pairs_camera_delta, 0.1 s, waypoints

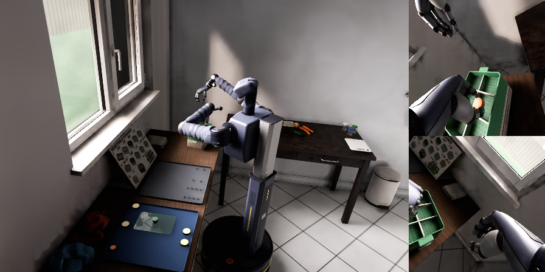R -28 -288 2391, -5 89 45, -99 2 -16, 14, tips 15 32 125, 21 61 125, 4 61 126, -12 62 122, -28 63 109. L 1 -82 2266, -5 89 45, 40 43 -81, 11, tips 15 -29 124, 15 -65 125, 6 -45 63, -10 -43 56, -22 -42 51. Base. Camera 1119, 5 -89 -45

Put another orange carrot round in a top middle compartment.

R: position x=+0 y=-1 z=+0 rotation rx=+0.1 ry=+0.5 rz=+0.2 grip=-1 thumb thumb_x=+0 thumb_y=+0 thumb_z=+0 index index_x=+0 index_y=+0 index_z=+1 middle middle_x=+0 middle_y=+0 middle_z=+0 ring ring_x=+0 ring_y=+0 ring_z=+0 little little_x=+0 little_y=+0 little_z=+0 | L: position x=+0 y=+23 z=+12 rotation rx=+0.0 ry=+0.0 rz=+0.0 grip=-11 thumb thumb_x=+1 thumb_y=-8 thumb_z=-2 index index_x=+1 index_y=+9 index_z=-2 middle middle_x=+0 middle_y=+0 middle_z=+1 ring ring_x=+0 ring_y=-1 ring_z=-1 little little_x=+0 little_y=+0 little_z=+0 | base forward=+0 left=+0 turn_left=+0.1
